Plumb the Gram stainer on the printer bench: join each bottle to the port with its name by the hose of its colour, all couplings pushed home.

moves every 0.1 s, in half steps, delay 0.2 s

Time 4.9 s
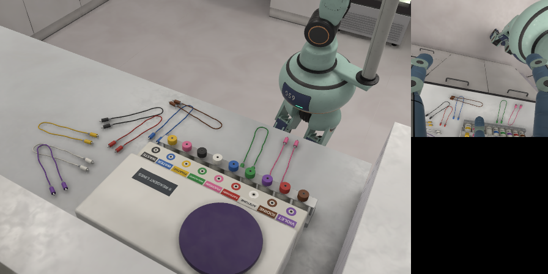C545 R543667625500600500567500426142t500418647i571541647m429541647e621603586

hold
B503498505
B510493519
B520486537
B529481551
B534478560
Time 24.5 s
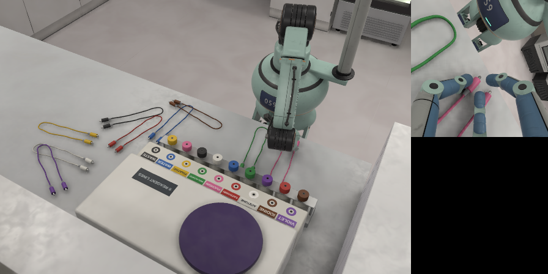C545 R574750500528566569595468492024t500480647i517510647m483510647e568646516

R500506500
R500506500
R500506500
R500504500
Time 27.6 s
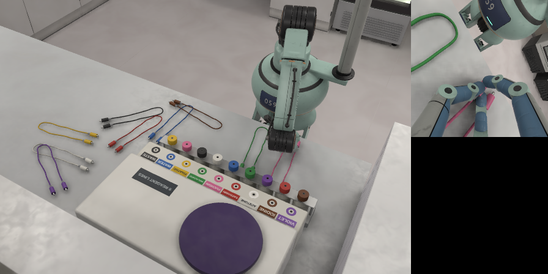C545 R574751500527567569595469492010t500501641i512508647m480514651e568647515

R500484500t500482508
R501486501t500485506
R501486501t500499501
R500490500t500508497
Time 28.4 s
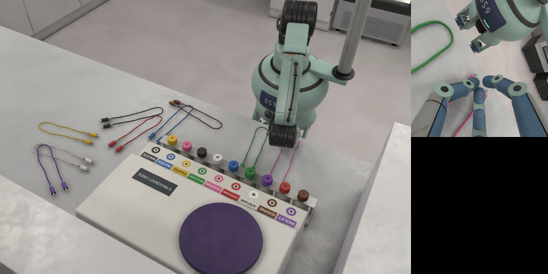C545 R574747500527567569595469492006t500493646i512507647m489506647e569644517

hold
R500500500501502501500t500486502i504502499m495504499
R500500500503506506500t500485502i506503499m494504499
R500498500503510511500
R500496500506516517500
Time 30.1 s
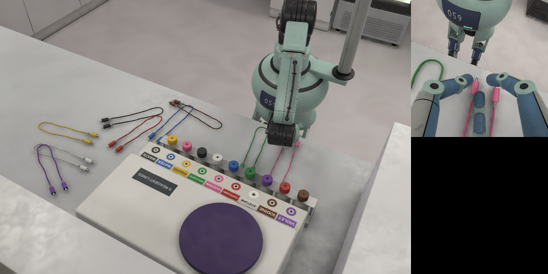C545 R574745500528566569581522446024t500480647i518510646m483510646e568643518

R499498501510524521500
R499500501510524521500
R499502501509522522500
R500502500510522524500
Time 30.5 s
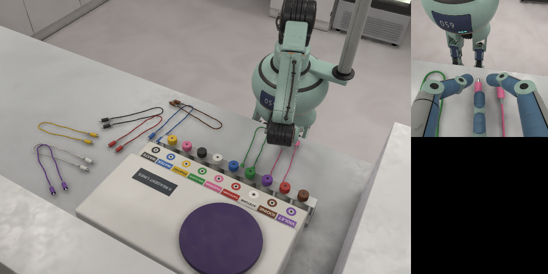C545 R574745501529566569565539435024t500480647i518510646m483510646e568643518

R500500500510522524500
R500502500509522522500
R499502501509522522500
R499502501509524522500
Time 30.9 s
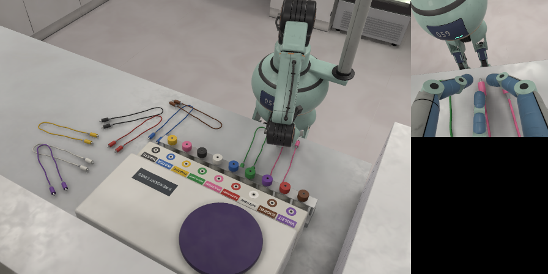C545 R574745501529566569545554429024t500480647i518510646m483510646e568643518

R500504500509524522500
R500504500509522522500
R499504501509522522500
R499504501509522522500
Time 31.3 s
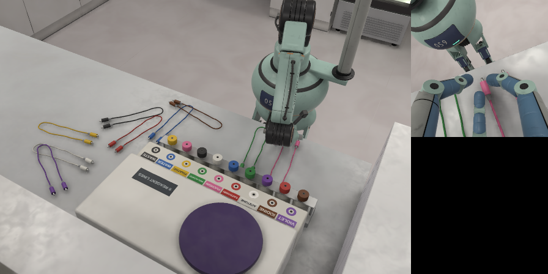C545 R573746501530566568521565427024t500480647i518510646m483510646e568643518

R499506501512524522500
R499506501512522522500
R500506500509522522500
R500506500507520521500
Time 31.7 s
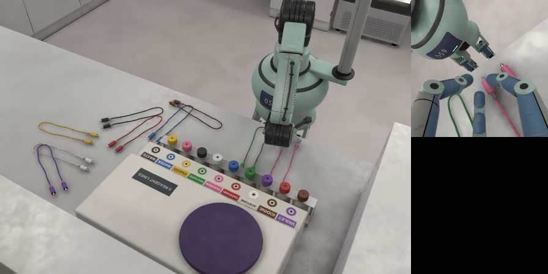C545 R573747501530566569497573431024t500480647i518510646m483510646e567644518

R500506500507518518500
R500504500506514514500
R500502500503508508500
hold
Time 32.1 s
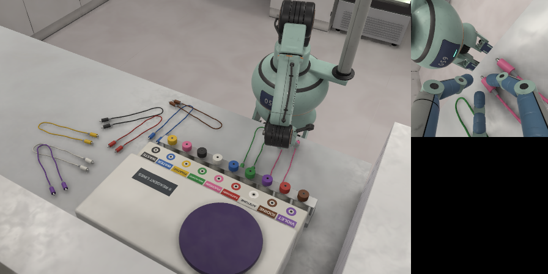C545 R573748501530567568476574438024t500480647i518510646m483510646e567644518

R500500500500502500500
hold
hold
R500502500
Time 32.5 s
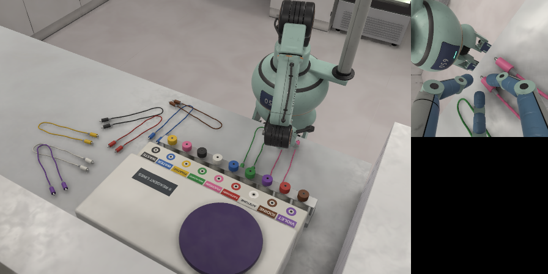C545 R573748501531567568472574439024t500480647i518510646m483510646e567644518

R500506500
R500510500
R499512499
R501510499
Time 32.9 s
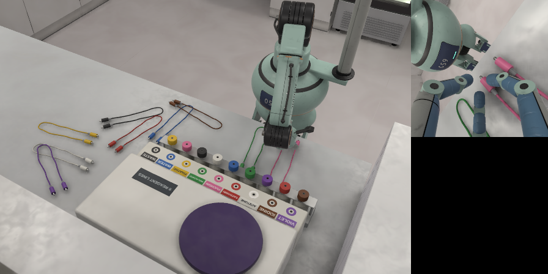C545 R573749501531567568473574439024t500480647i518510646m483510646e567645517

R501508499
R501508499
R500506500
R501506501
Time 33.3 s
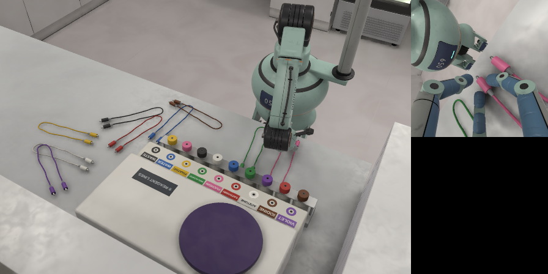C545 R573751501531567568473574439024t500480647i518510646m483510646e567646516

R499504501
hold
R500502500
hold
